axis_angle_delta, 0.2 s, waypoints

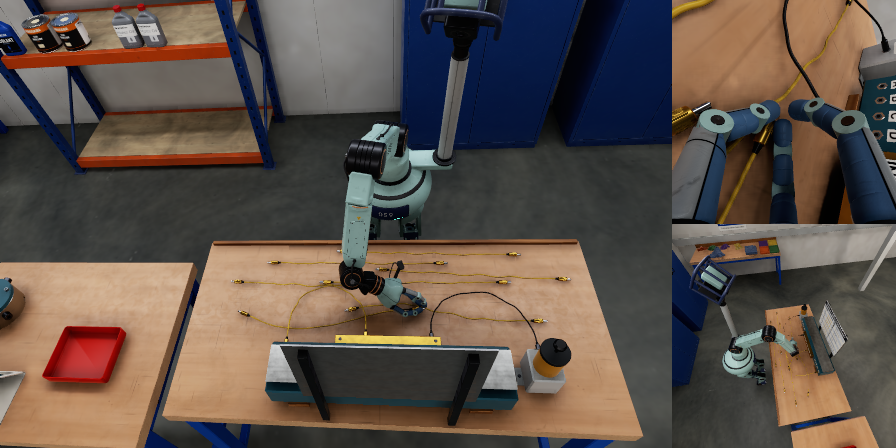R 514 85 26, 13 83 -54, 90 14 42, 9, tips 0 -13 146, 11 7 147, -10 5 146. Base. Camera 1204 -18 1310, -62 -11 -78, -6 99 -10

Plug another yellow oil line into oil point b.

position: -0.7 0.4 -0.3; rotation: -0.09 0.19 -0.98 0.4; gripper: 1.0; thumb: 0.0 -0.1 0.0; index: 0.0 0.0 0.0; middle: -0.1 0.2 0.1
base: 0.0 0.0 0.0
